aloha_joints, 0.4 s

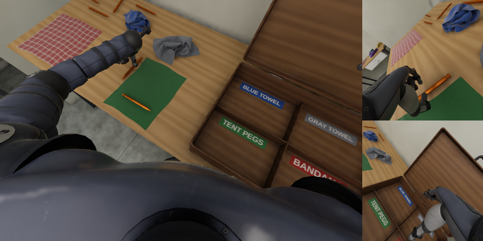R joints 63 109 -29 144 98 -75 44, 326 -332 397, 0 0 -100, 100 0 0, 96, tips 15 -12 123, 21 106 124, 4 106 125, -13 107 122, -28 104 102. L joints 48 39 -62 78 23 -89 100, 600 359 38, -1 0 -100, -42 -91 0, 13, tips 18 -27 107, 18 -67 108, 7 -43 74, -10 -40 66, -21 -39 60. Torso joints 754. Base. Head 10 69. Camera 105 10 640, 36 6 -93, 17 -98 0
[0.841, 0.685, -1.077, 1.353, 0.407, -1.548, 1.751, 0.14, 0.018, -0.027, 0.107, 0.018, -0.067, 0.108, 0.007, -0.043, 0.074, -0.010, -0.040, 0.066, -0.021, -0.039, 0.060, 1.094, 1.908, -0.514, 2.509, 1.719, -1.303, 0.761, 1.00, 0.015, -0.012, 0.123, 0.021, 0.106, 0.124, 0.004, 0.106, 0.125, -0.013, 0.107, 0.122, -0.028, 0.104, 0.102, 0.754, 0.000, 0.000, 0.000, 0.174, 1.199]

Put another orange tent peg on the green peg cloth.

[0.851, 0.633, -1.070, 1.256, 0.390, -1.543, 1.785, 0.14, 0.018, -0.027, 0.106, 0.018, -0.067, 0.108, 0.007, -0.043, 0.074, -0.010, -0.040, 0.066, -0.021, -0.039, 0.060, 1.094, 1.907, -0.515, 2.509, 1.718, -1.303, 0.761, 1.00, 0.015, -0.012, 0.123, 0.021, 0.106, 0.124, 0.004, 0.106, 0.125, -0.013, 0.107, 0.122, -0.028, 0.104, 0.102, 0.755, 0.000, 0.000, 0.000, 0.173, 1.199]
